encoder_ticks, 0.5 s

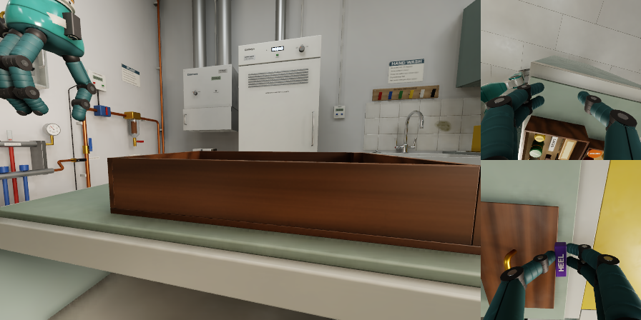R joints 94 119 -66 83 -71 93 -82, 398 -612 950, 0 0 -100, -27 -96 0, 14, tips 0 -16 145, 12 15 146, -12 15 147. L joints 120 74 -62 99 -74 107 45, 507 226 997, 0 0 -100, 98 -19 0, 51, tips 0 35 146, 12 -33 147, -12 -33 147. Torso joints 355. Base. Camera 182 -13 941, 99 -14 -9, -14 -99 0
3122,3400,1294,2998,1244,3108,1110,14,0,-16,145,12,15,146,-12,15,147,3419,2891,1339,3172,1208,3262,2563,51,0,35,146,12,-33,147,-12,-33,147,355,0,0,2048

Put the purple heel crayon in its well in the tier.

3138,3330,1362,3083,1213,3139,1057,0,0,-7,142,12,8,144,-12,9,145,3419,2891,1339,3172,1208,3262,2563,52,0,35,146,12,-34,147,-12,-34,147,355,0,0,2048
